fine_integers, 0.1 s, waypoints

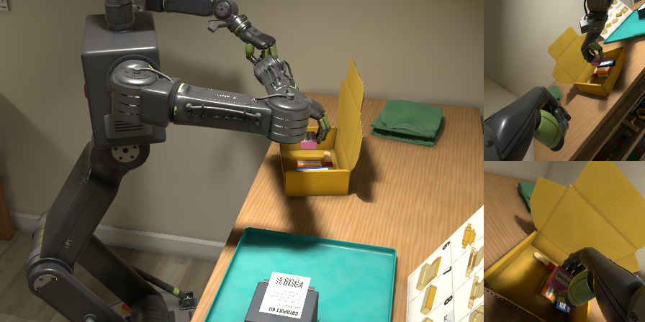R 478 -12 953, 0 0 -100, 99 -13 0, 37, tips 15 21 124, 21 73 125, 4 72 125, -12 72 122, -27 70 109. L 426 297 1021, 19 -18 -97, -70 67 -26, 0, tips 21 -44 81, 18 -48 125, 6 -43 74, -10 -40 67, -22 -38 60. Base. Camera 67 -1422 1732, 14 85 -50, 98 -17 -2
47774,-1171,95280,23632,20675,-33,3685,1509,2082,12427,2107,7303,12530,381,7230,12464,-1193,7175,12162,-2749,6962,10895,42591,29706,102106,-11826,27750,-3692,0,2148,-4417,8060,1764,-4794,12463,638,-4337,7425,-978,-3989,6657,-2204,-3829,5979,0,0,0

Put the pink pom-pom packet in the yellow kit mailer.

48231,1450,95027,23933,20304,-9,2272,1575,3275,12225,2091,6622,12419,388,6843,12338,-1165,7031,12128,-2747,6946,10893,42616,29661,102134,-11921,27739,-3721,0,2146,-4429,8066,1752,-4873,12514,640,-4336,7415,-980,-3989,6648,-2203,-3830,5971,10,-3,7
